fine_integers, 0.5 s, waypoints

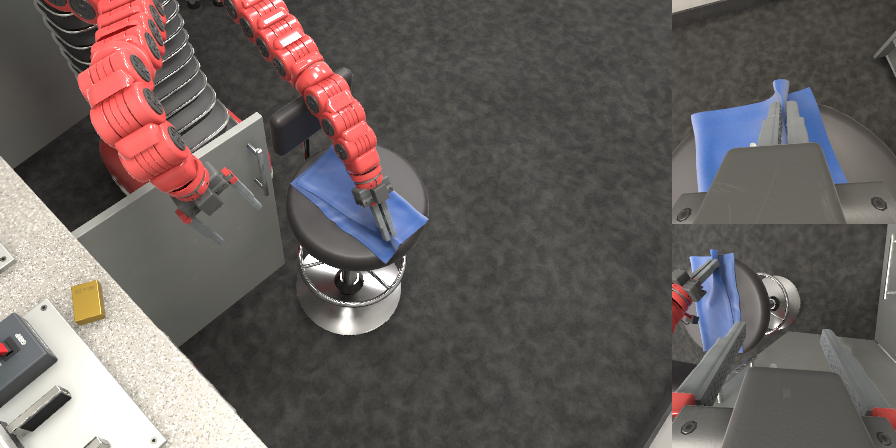R 715 -249 880, 23 28 -93, -12 -94 -31, 80. L 856 44 620, 63 -13 -77, -19 -98 1, 5. Camera 1154 -474 1716, -32 36 -88, 72 69 2
71482,-24897,87975,-28123,2173,-3061,8000,85649,4380,61967,28732,-2696,10396,520

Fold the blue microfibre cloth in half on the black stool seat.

71480,-24898,87962,-28127,2184,-3063,8000,85482,4322,63209,28979,-2714,9805,5989
